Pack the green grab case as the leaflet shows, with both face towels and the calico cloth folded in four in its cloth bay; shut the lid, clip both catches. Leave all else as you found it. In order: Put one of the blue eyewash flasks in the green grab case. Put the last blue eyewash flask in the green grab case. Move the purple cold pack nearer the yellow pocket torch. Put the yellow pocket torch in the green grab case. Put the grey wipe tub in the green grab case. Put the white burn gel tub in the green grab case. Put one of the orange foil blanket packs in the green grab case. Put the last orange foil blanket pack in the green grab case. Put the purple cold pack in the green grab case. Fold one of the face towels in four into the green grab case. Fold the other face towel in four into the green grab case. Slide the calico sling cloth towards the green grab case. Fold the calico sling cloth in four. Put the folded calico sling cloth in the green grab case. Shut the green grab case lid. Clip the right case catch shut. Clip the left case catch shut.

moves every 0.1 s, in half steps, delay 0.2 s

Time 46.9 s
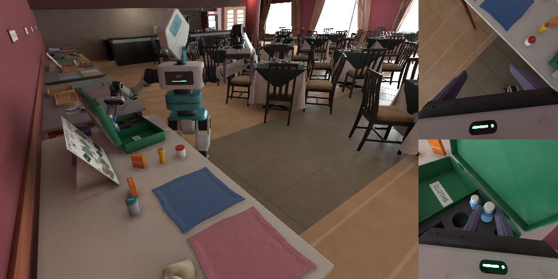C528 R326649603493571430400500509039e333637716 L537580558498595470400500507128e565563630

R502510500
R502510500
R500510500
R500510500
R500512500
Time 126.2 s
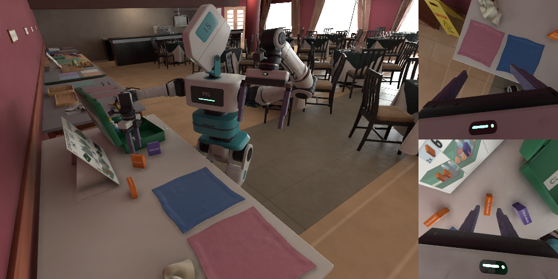C528 R400647500500600500525500597050e379598570 L540580422486595473412500548128e595564476

R500536500
R500542500
R500546500500498500495
R500546498
R500538498
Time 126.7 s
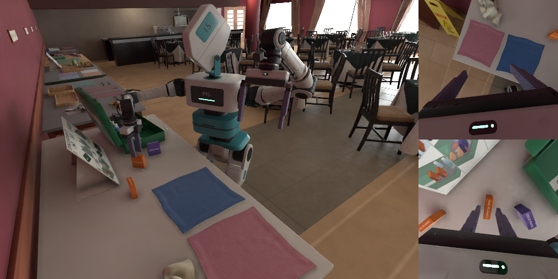C528 R400656500500600500525500597040e379601571 L540580422486595473412500548128e595564476

R500524500
R500512500
hold
R500500500498500500497
R502498500500500500497
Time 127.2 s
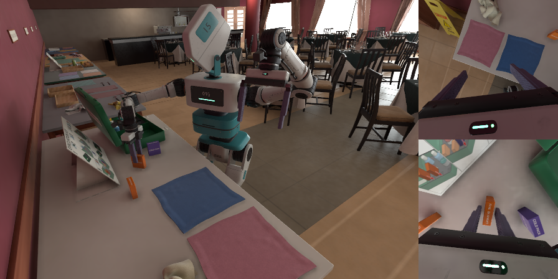C528 R400663500500600500524500597040e379604571 L540580422486595473412500548128e595564476

hold
R500500500500500500500
hold
hold
hold
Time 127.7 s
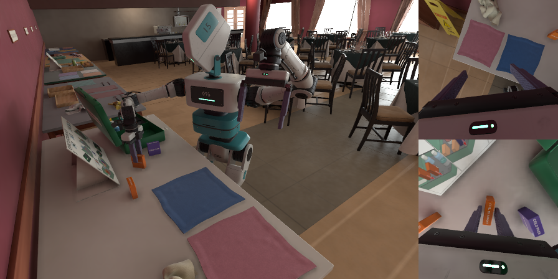C528 R400663500500600500524500597037e379604571 L540580422486595473412500548128e595564476

R500500500500500500496
hold
R500500500500500500496
hold
R500500500500500500496
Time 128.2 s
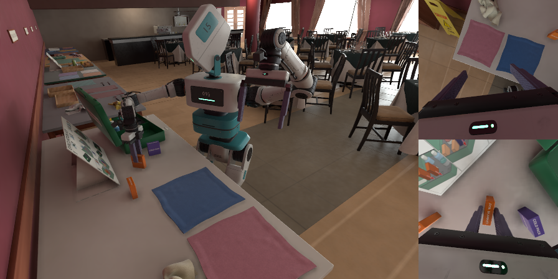C528 R400663500500600500524500597029e379604572 L540580422486595473412500548128e595564476

hold
R500500500500500500496
hold
hold
R500500500500500500496
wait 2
R502476500
R502450502e498476498
R505424505e497462497
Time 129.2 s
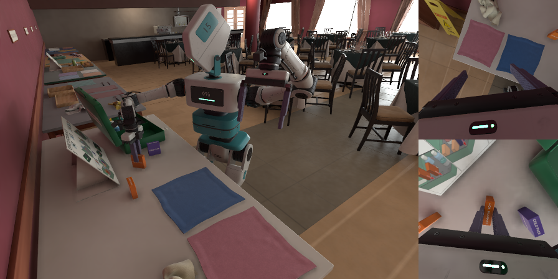C528 R400663500500600500524500597023e379604572 L540580422486595473412500548128e595564476

R507410511e499456494
R502412528502496500500e493448514 Le500498500
R495424550502490500500e487444542
R488450574502484498500e484460565
R483476590502478498500e482486586
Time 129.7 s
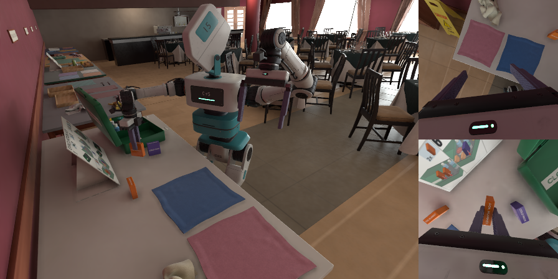C528 R401643503500600500523501597023e378594572 L540580422486595473412500548128e595564477

R479494597502476500500e487498595
R479498597502476500500
R479498597502478500500
R477498597502478500500
R475500598502476500500
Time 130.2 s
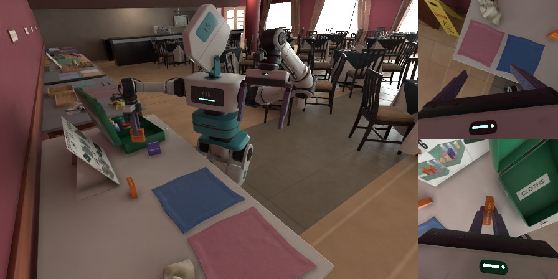C528 R397636527500600499504501600023e375589596 L540580422485595473412500548128e595564477

R475498598502476500500
R472500596502476500500
R472500594502476500500
R470500595502476500500
R468500595500476500500
